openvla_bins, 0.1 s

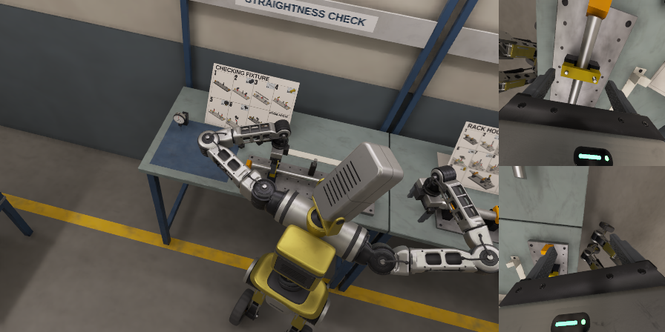R 641 159 1398, -8 61 79, 10 79 -60, 100. L 111 -17 1586, -9 61 79, 21 -76 61, 95. Base. Camera 1348, 8 -61 -79

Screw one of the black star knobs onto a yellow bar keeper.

128 128 128 128 128 128 231 124 123 128 129 121 119 219 128 128 128
